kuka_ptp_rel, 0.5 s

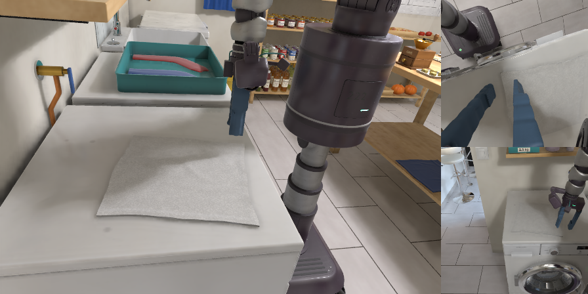R joints 67 15 5 31 4 3 22, 230 -396 62, 14 -2 -99, 98 -17 14, 50. Torso joints 323. Camera 873 -585 411, -83 20 -52, 17 98 10

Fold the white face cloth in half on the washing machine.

PTP_REL {A1 -1.72, A2 1.87, A3 0.87, A4 -0.16, A5 -0.45, A6 -1.69, A7 0.12}
